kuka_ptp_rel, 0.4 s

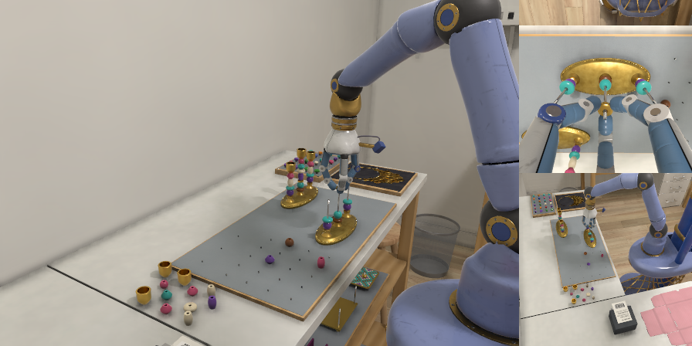R joints 27 20 -4 103 2 58 -91, 443 -222 953, 1 0 -100, 50 86 0, 14, tips 0 -15 147, 12 8 146, -13 8 146. Torso joints 480. Base. Camera 92 715 1330, 50 -80 -33, -85 -53 0

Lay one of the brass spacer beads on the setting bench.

PTP_REL {A1 -0.32, A2 -2.41, A3 0.07, A4 -3.25, A5 -0.29, A6 5.65, A7 0.60}
GRIP(0.0)
